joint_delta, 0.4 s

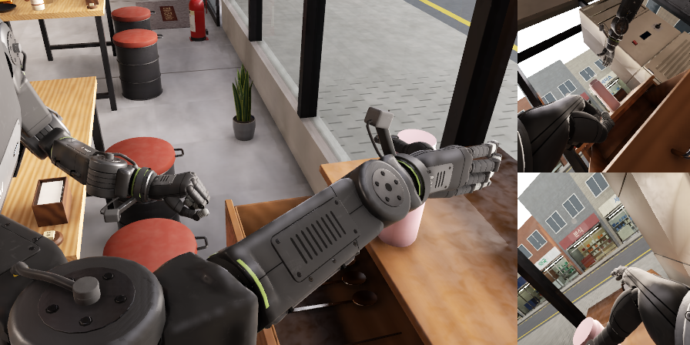R joints 93 52 -97 87 -139 5 -44, 695 -168 1279, 37 91 -18, 93 -38 0, 81, tips 13 -31 89, 18 110 90, 3 111 91, -11 111 87, -26 105 69. L joints 0 39 -50 133 -42 -43 65, 414 50 1031, 65 -26 -71, -66 27 -70, 0, tips 29 -55 85, 17 -35 53, 4 -34 54, -8 -32 49, -18 -32 46. Torso joints 857. Camera 341 -658 1601, 19 81 -56, 97 -23 1

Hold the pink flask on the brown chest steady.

R477501520500492501494500t500500500i500500500m500500500r500500500l500500500 L492496502488485511510500t500500500i500500500m500501501r500500500l500500501 T459
